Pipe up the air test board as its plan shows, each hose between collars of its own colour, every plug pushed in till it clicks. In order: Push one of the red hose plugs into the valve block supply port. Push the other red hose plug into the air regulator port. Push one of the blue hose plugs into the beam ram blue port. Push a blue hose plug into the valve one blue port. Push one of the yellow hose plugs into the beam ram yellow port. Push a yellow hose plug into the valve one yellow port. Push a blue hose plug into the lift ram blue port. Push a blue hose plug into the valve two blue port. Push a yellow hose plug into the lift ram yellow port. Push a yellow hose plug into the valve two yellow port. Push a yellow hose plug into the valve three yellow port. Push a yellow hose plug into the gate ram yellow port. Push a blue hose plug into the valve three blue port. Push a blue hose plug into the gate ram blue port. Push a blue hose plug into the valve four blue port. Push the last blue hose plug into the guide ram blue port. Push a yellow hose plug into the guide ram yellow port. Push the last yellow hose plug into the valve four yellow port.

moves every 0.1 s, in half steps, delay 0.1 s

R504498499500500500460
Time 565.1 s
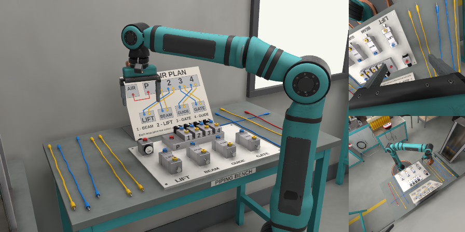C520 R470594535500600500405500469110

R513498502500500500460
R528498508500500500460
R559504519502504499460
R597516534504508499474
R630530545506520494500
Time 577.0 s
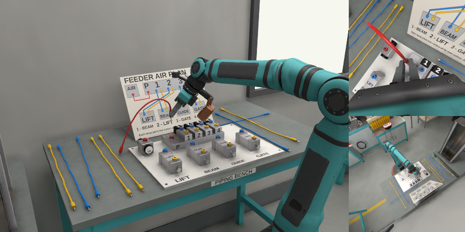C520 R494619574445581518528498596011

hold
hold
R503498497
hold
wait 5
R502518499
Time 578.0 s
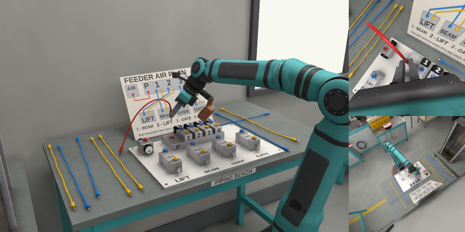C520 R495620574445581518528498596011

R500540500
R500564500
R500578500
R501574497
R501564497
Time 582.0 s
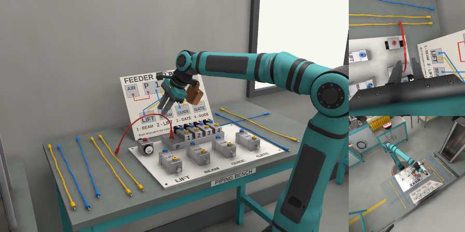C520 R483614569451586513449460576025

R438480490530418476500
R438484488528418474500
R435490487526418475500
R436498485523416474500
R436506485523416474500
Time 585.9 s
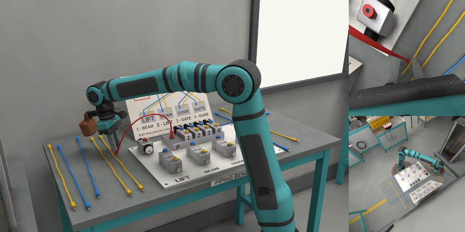C520 R438650557519598495472500404025

hold
hold
hold
hold
R501496497500500500474
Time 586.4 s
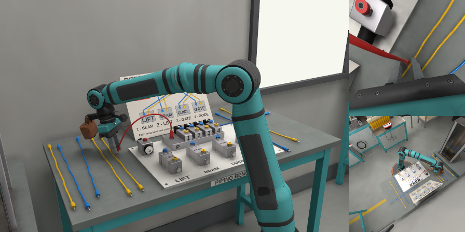C520 R438652557519598495472500404025

hold
hold
R502498499
R502492499
R502480499
R502456499
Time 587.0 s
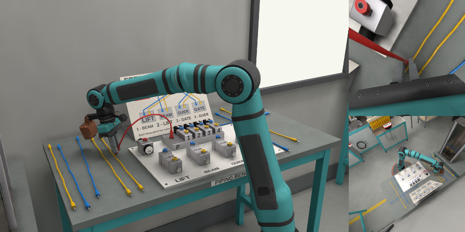C520 R438652557519598495472500404011

R502430499
R502416499
R502414499
R503430497
R503454497
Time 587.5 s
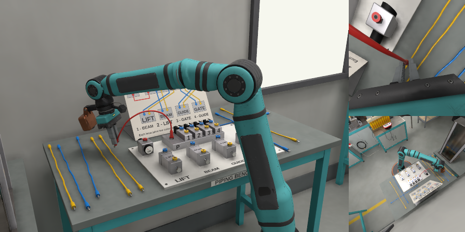C520 R438641557519598495472500404011

hold
hold
R502494499
hold
hold
R504482501500496500500
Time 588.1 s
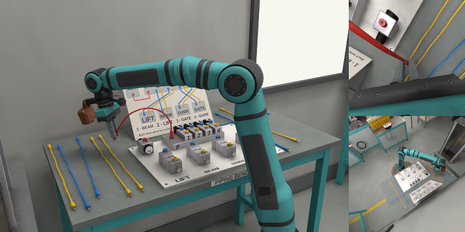C520 R438636557519598495472500404011

R508464499501490497500
R520438502509472495500
R530418503514454491500
R545406504520438485500
R557402507521430481500
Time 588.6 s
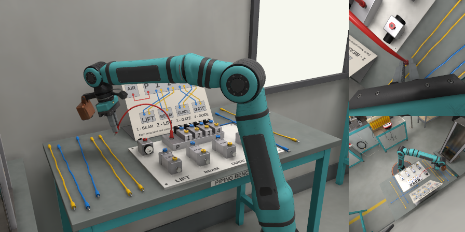C520 R441626558523597504490506401011

R569406505521426472500
R577412505518428465500
R587430502513432454500
R593450502508440447500
R595482501504450446500
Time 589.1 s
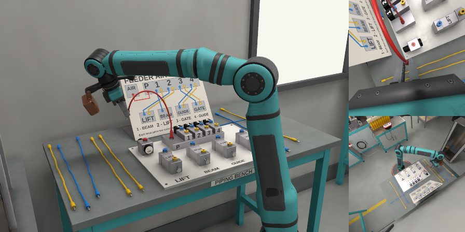C520 R454612558534590525534513407011

R592508500499460452500
R571524498500474466500
R546530498
R523522499
hold
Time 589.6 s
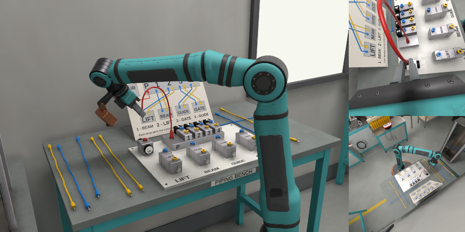C520 R467614559549580535555503417011

R506504498
hold
hold
hold
R502518499
R502538499
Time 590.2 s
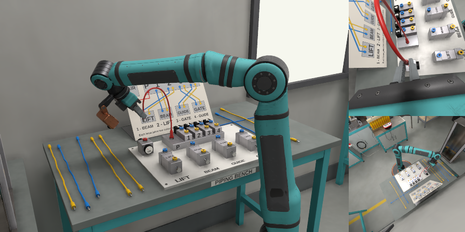C520 R468615559549579535555502417011

R502564499
R501574497498500501500
R503572497
R503562497
R504546499500500500500
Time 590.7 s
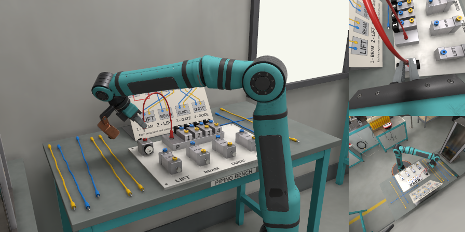C520 R468627559550580535555502417011

R502532499
R502524499
R502518499
R504520499499500503500
R504522499
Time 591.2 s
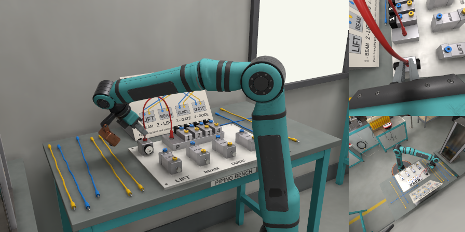C520 R468633559550579535555502417011

R504526499497500503500
R504530501497500503500
R504526501
hold
hold
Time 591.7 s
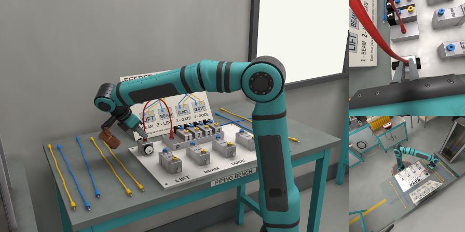C520 R468636559549580534555502417012

R504512501499500503500
hold
hold
R504506499
R504500499500500500514
R504498499
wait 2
R501492497
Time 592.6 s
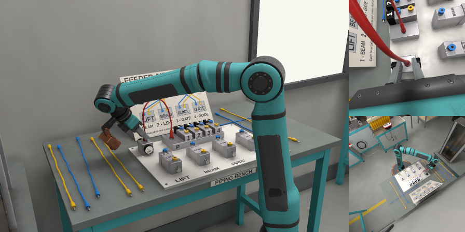C520 R468637559549580534555502417025

R494482494
R486462488
R480422483
R477382480
R479348486
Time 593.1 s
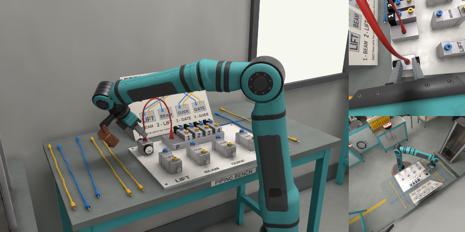C520 R466633557549580534555502417025

R481330492503502503500
R468332500515508514500
R454348506529516531500
R437388514540522548500
R426428519545524563500
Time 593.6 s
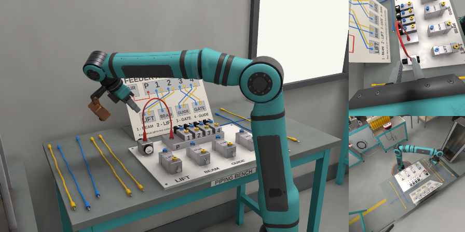C520 R460604556545581537553509415025

R421466527546526573500
R417490531544528578500
R413506536541530582500
R410518539537534583500
R401530546532538582500
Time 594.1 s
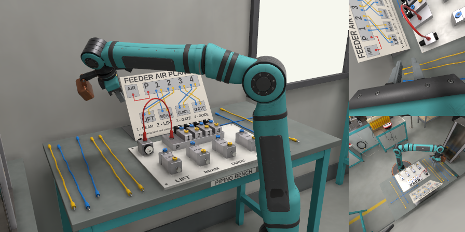C520 R446596561518582554524550417025

R394540555529544583500
R388552563524546583500
R385560568520548582500
R386568570516548583500
R386572572510546585500
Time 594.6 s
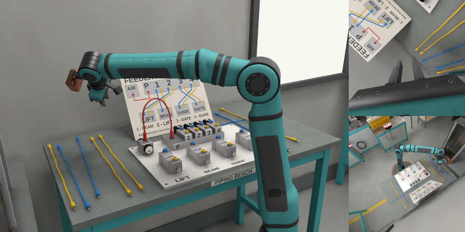C520 R424605573493572569466563430025

R388580576506544586500
R386584578500544586500
R387590580494542586500
R385594581489540585500
R387602580489532577500
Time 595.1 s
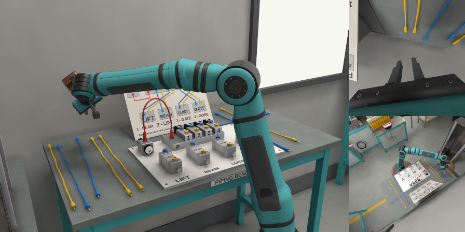C520 R405618586479563574424537447025

R395606578489524564500
R418596560492514542500
R446574540
R473544521
hold
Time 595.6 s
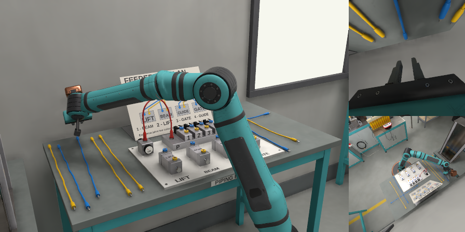C520 R387636599468558575409502459025

R497508503
hold
hold
hold
R502510499
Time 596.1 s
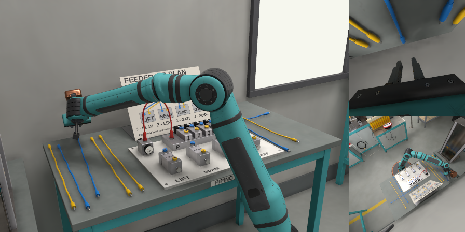C520 R385640600467558575409500460025

R502524499
R502548499
R502566499
R502570499
R501562497
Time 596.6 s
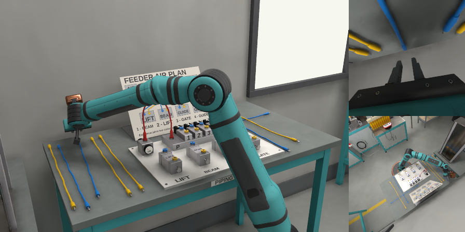C520 R385647600467557575409500460025

R501546497
R503530497
R504516499
hold
hold
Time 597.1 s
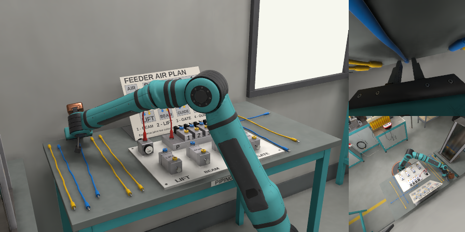C520 R385655600467557575409500460025

hold
R502496499501500502474
hold
hold
R502496499500500500500
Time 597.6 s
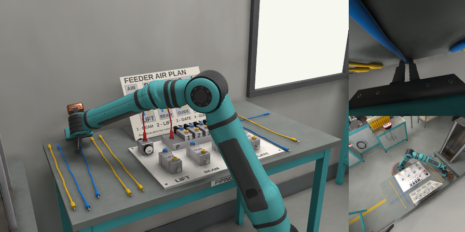C520 R385655600467557575409500460011

R501494497
R501484497
R501468497
R502442499
R502422499
R502414499
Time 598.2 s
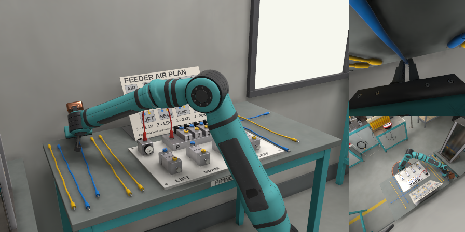C520 R385651600467557575409500460011

R502418499
R502442499
R504464499
R504482499
hold
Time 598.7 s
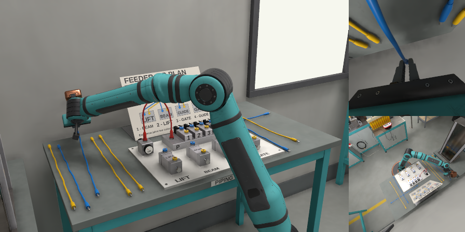C520 R385639600467557575409500460011

hold
hold
R506478498
R515458500499502503500
R535418499494506508500
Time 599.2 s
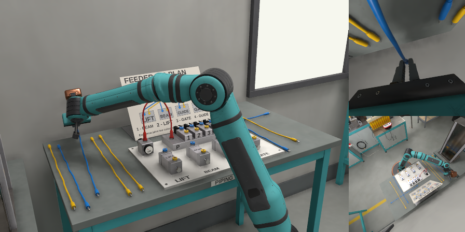C520 R385638600467557575409500460011

R558384496486512517500
R579362492477522528500
R596354486469532541500
R605362479464540553500
R614370474461544561500
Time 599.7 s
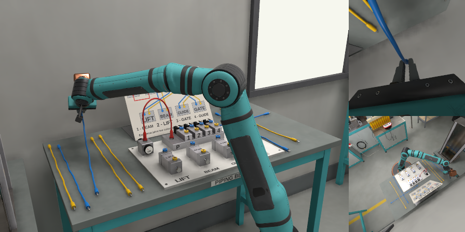C520 R397617599466561572406482471011

R620382468460548565500
R628392459458548566500
R635404451455548565500
R646414443450548562500
R653428434447546557500
